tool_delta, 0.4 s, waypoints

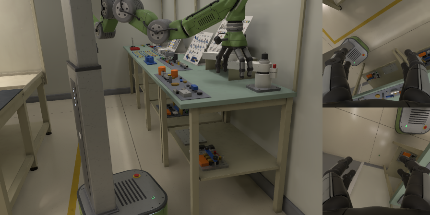R 264 211 1072, 0 100 0, -50 0 86, 110, tips 19 -63 147, 18 62 147, -18 63 147, -18 -63 147. L -483 205 1883, 1 100 0, 31 -1 95, 126, tips 18 74 147, 18 -74 147, -18 -74 147, -18 74 147. Base. Camera 1196, -1 30 95, 100 4 0

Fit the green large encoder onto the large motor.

R496504499501501500501t500500500i500500500m500501500r500500500 L500506503501500500500 B503472514
